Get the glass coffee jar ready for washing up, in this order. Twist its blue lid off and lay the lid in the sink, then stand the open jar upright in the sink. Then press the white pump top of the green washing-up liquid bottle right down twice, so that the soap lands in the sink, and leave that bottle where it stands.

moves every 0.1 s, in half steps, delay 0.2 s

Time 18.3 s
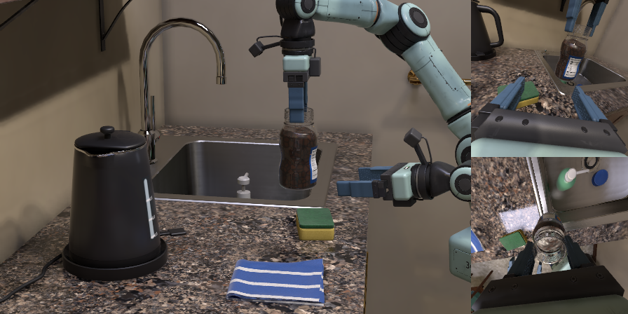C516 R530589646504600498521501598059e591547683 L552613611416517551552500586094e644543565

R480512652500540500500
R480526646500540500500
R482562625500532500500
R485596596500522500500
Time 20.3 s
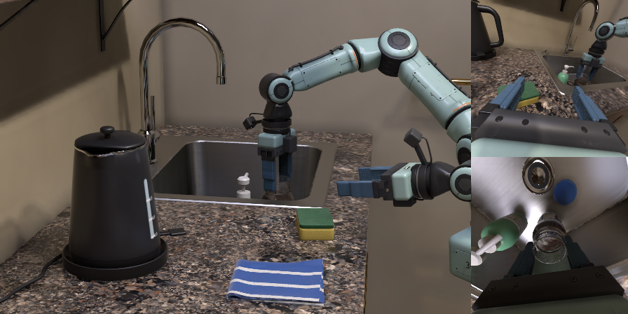C516 R523641691503600498557500583061e592564708 L552613611416517551552500586094e644543565

hold
R500484500
R500458500
R496424498
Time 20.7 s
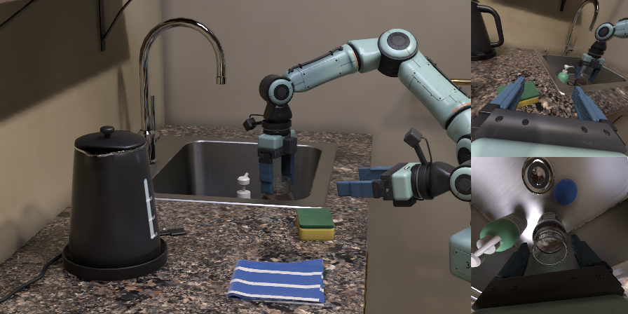C516 R523642691503600498556500583082e592564708 L552613611416517551552500586094e644543565

R490396495
R470392476500486500460
R438410448503460503460
R415446426504442504460
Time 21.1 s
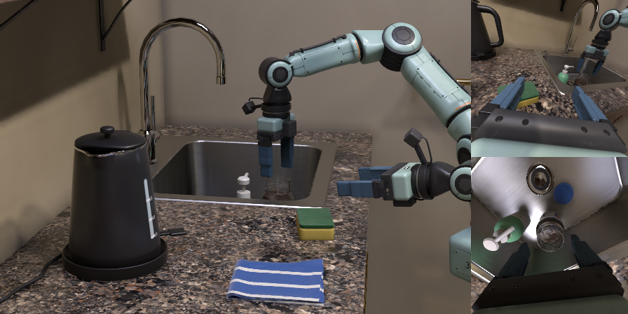C516 R522629691503600498557500583082e593561706 L552613611416517551552500586094e644543565

R408480419504444504460
R419504427501460504460
R439518442500478503488
R458520460
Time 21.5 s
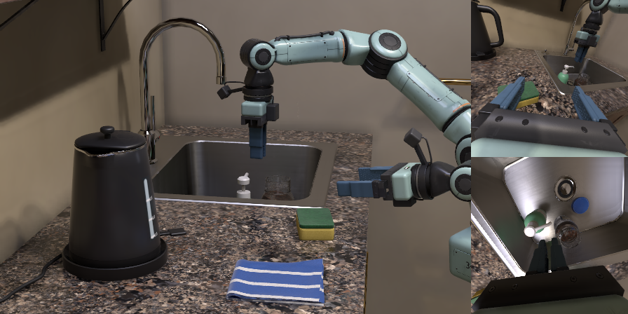C516 R509620679501600500531500595000e583564699 L552613611416517551552500586094e644543565

R475514479
R488508490
hold
hold
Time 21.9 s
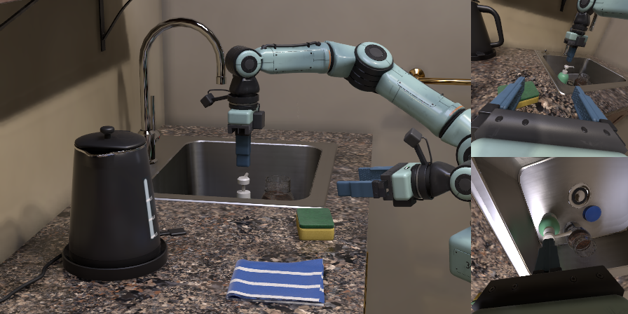C516 R502623673500600500524500597000e574570693 L552613611416517551552500586094e644543565

R500500500
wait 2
R501518501e498510510
R501536501
R501546501
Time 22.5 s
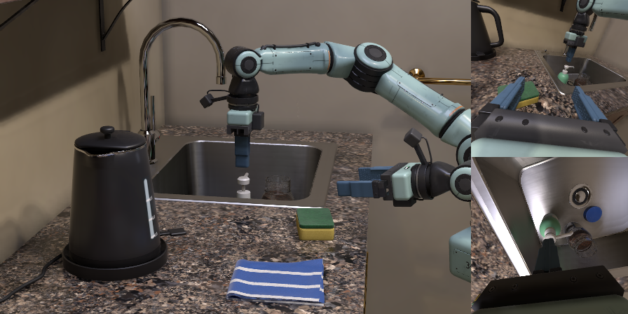C516 R502623672500600500525500597000e573570693 L552613611416517551552500586094e644543565

R500544500
R501540499
R501538499
R501538499
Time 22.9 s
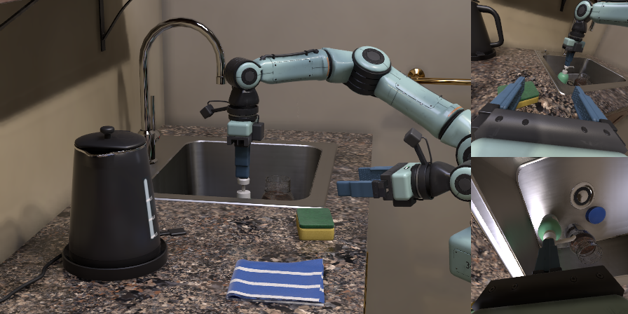C516 R502630672500600500525500597000e573573695 L552613611416517551552500586094e644543565

R500536500
R500528500
hold
hold
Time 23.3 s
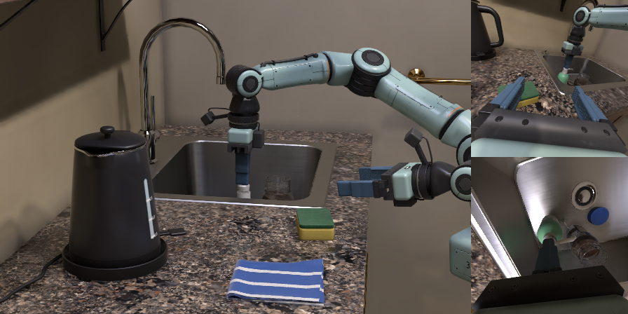C516 R502633672499600500525500597000e573574696 L553612611416517551552500586094e644543565

hold
R500502500
R500480500
R500466500
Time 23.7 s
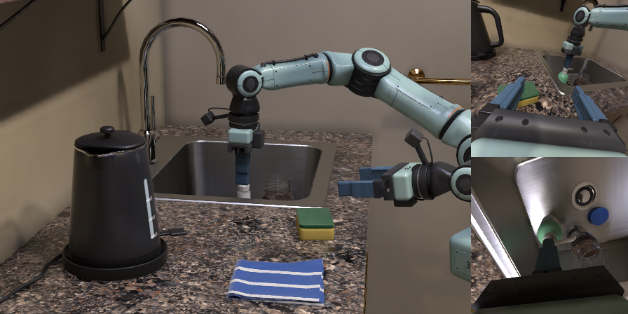C516 R502633672499600500525500597000e573574696 L553613611416517551552500586094e644543565

R501460499
R501468499
R500474500
R500482500
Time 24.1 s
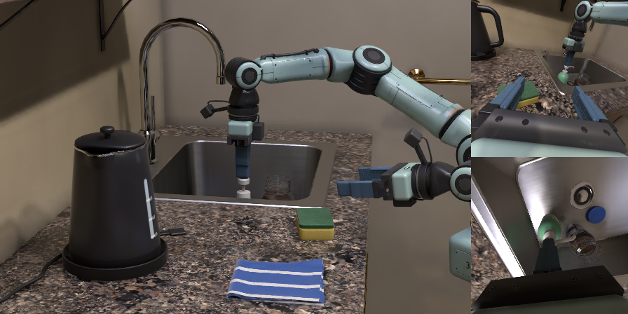C516 R502628672500600500525500597000e573572695 L552613611416517551552500586094e644543565

hold
hold
R500504500
R500512500
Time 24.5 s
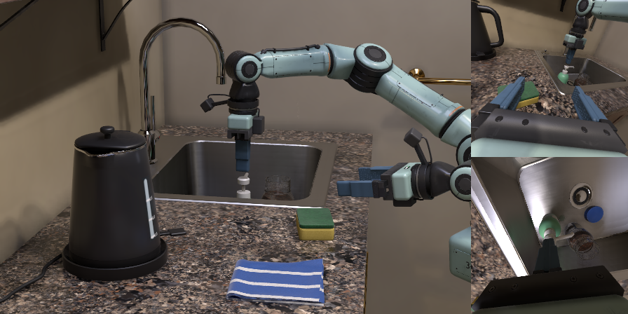C516 R502625672500600500525500597000e574571694 L552613611416517551552500586094e644543565

R500520500e497512508
R500528500
R500532500
R500534500
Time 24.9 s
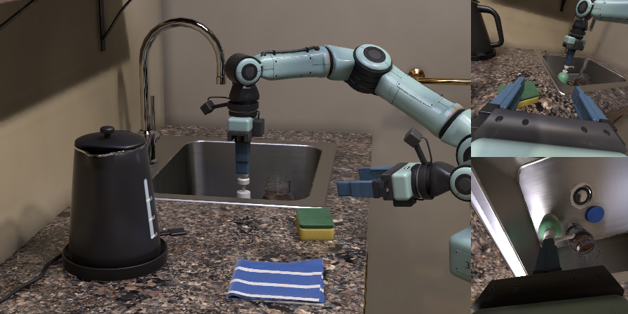C516 R502627672500600500525500597000e573571694 L552613611416517551552500586094e644543565

R500536500
R500538500
R500536500
R500528500
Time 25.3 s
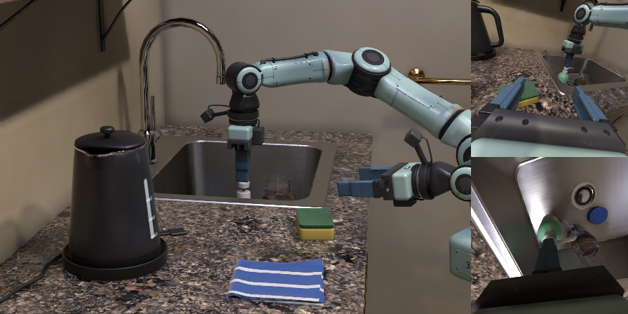C516 R502632672499600500525500597000e573573696 L553613611416517551552500586094e644543565

hold
hold
hold
hold
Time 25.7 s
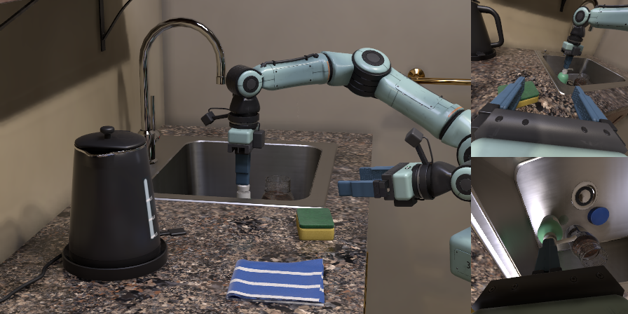C516 R502633672499600500525500597000e573574696 L553612611416517551552500586094e644543565

R500498500
R501470501
R506430500
R517402498500500500540
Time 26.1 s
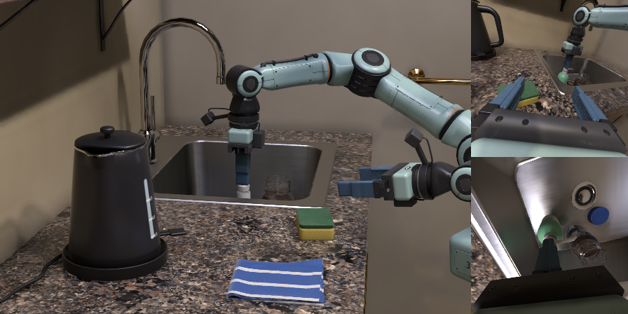C516 R502633672499600500525500597000e573574696 L553613611416517551552500586094e644543565

R550396495500500500540e545438499
R585406489500500500540e576420512
R609426489500500500540e598410518
R618438486500500500540e610410510
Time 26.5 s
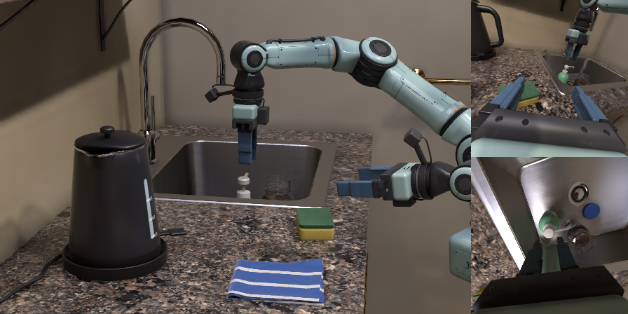C516 R506618672500600500525500597040e576567694 L552613611416517551552500586094e644543565

R618442483500500497525e606422506
R614440482e590456523
R600440484e563494545
R583442489e540518555
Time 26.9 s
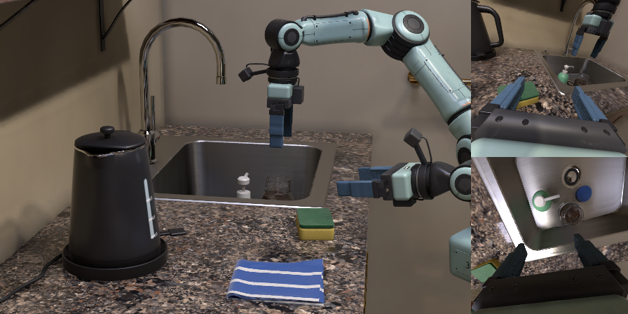C516 R525607670499600500525500597094e593553697 L552613611416517551552500586094e644543565

R555458495e523518539
R531476498e511510520
hold
hold
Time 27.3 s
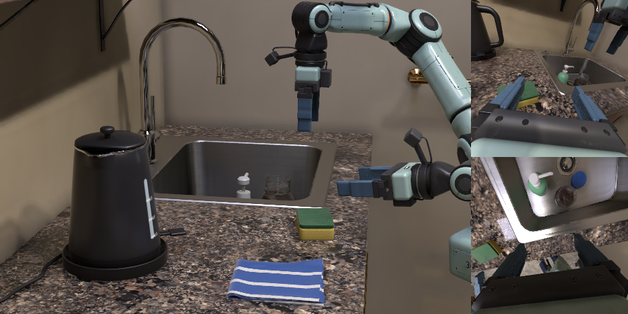C516 R538598668500600500525500597094e602553704 L552613611416517551552500586094e644543565

R500500500500500500500
hold
hold
hold
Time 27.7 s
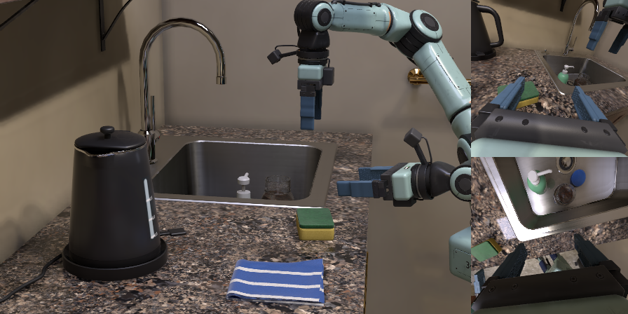C516 R539598668500600500525500597094e603553705 L552613611416517551552500586094e644543565

hold
hold
hold
hold
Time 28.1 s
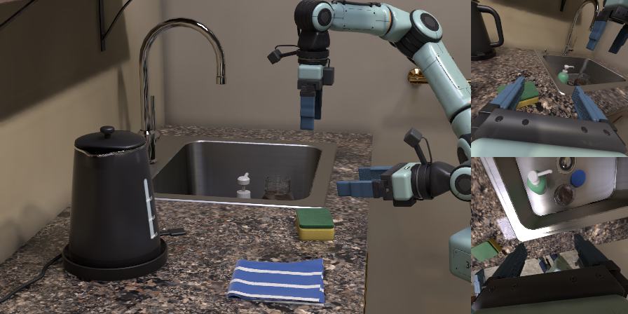C516 R539598668500600500525500597094e603553705 L552613611416517551552500586094e644543565

hold
hold
hold
hold
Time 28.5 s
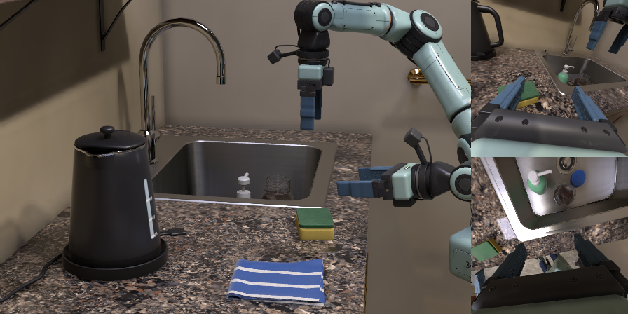C516 R539598668500600500525500597094e603553705 L552613611416517551552500586094e644543565

hold
hold
hold
hold
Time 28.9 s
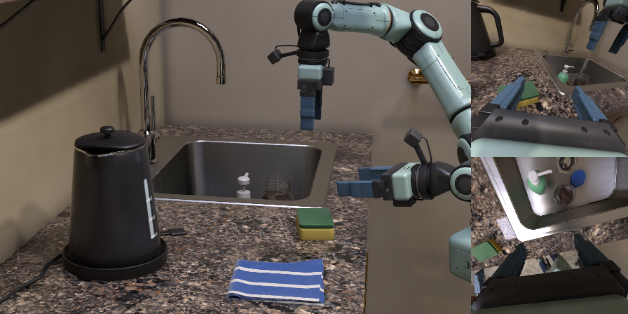C516 R539598668500600500525500597094e603553705 L552613611416517551552500586094e644543565

done
